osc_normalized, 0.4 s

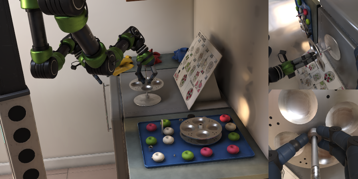R 538 120 961, 0 1 -100, -68 73 1, 11, tips 0 -15 145, 12 13 146, -12 13 146. L 345 299 985, 18 -92 -35, 30 39 -87, 126, tips 0 75 145, 12 -74 147, -12 -74 147. Base. Camera -230 -1378 1704, 38 82 -42, 89 -45 -7

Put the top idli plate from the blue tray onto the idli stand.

[-0.005, -0.001, -0.037, 0.000, 0.000, 0.000, 1.00, 0.000, 0.000, 0.000, 0.000, 0.000, 0.000, 0.000, 0.000, 0.000, 0.000, 0.000, 0.000, 0.000, 0.000, 0.000, -1.00, 0.000, 0.000, 0.000, 0.000, 0.000, 0.000, 0.000, 0.000, 0.000, 0.000, 0.000, 0.000]
